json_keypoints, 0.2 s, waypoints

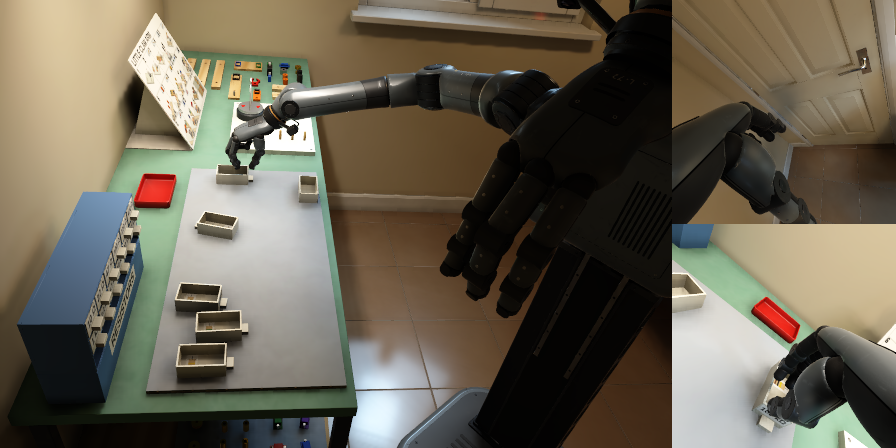R 260 -826 75, 8 -6 -99, 82 -56 10, 20, tips 17 28 124, 25 66 125, 6 65 125, -13 40 66. L 603 60 581, 0 0 -100, -100 0 0, 96, tips 17 13 122, 29 -106 123, 6 -107 125, -18 -107 121. Camera 923 182 812, -57 -55 -61, -75 65 11
{"right": {"points": [250.0, -819.1, 194.2, 243.1, -815.1, 72.8, 276.4, -837.7, 76.9], "thumb": [16.8, 28.3, 124.1], "index": [25.2, 65.6, 125.1], "middle": [5.6, 64.9, 124.7], "ring": [-13.1, 40.2, 66.3]}, "left": {"points": [602.9, 59.8, 701.0, 544.9, 59.7, 581.0, 660.9, 59.7, 580.9], "thumb": [16.9, 12.7, 122.0], "index": [29.1, -106.0, 123.5], "middle": [5.6, -106.9, 124.6], "ring": [-18.0, -107.0, 121.0]}}

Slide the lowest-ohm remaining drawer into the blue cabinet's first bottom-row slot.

{"right": {"points": [234.8, -829.7, 184.7, 227.5, -825.9, 63.2, 262.0, -846.9, 67.3], "thumb": [16.9, 28.4, 124.1], "index": [25.2, 65.7, 125.0], "ring": [-13.3, 40.2, 66.4]}, "left": {"points": [603.2, 59.8, 700.9, 545.0, 59.7, 580.9, 661.0, 59.7, 580.8]}}
